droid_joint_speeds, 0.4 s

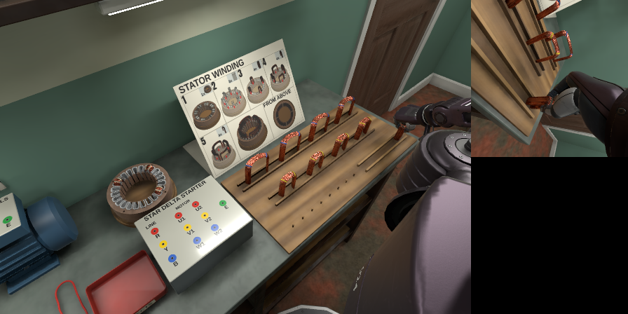R joints 90 133 -127 84 78 -9 -21, 48 -687 58, -17 -42 -89, 92 -39 1, 0, tips 13 30 105, 14 47 106, 5 37 59, -8 34 53, -18 33 48. Torso joints 683. Base. Camera 196 145 674, 34 -58 -74, -88 -47 -4

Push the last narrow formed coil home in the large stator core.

[0.00, 0.00, 0.00, 0.00, 0.00, 0.00, 0.00, 1.00, 0.000, 0.000, 0.000, 0.000, 0.000, 0.000, 0.000, 0.000, -0.004, 0.000, 0.000, -0.005, 0.000, 0.003, -0.005, 0.000, 0.000, 0.000, 0.000]
